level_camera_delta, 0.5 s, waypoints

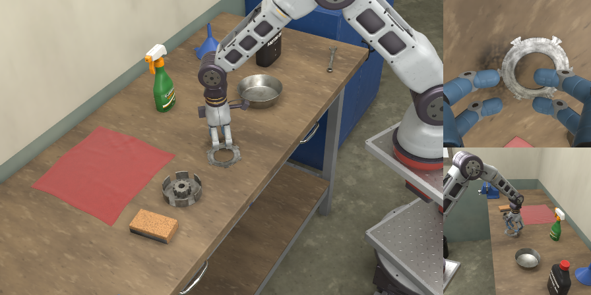R -72 996 1123, 0 100 0, 15 0 -99, 35, tips 18 -26 130, 18 25 130, -18 25 130, -18 -25 130. Base. Camera 1930, -5 67 74, 100 7 0

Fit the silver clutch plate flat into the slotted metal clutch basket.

R502538507499500501500t500499500i500501500m500501500r500499500 B500500500
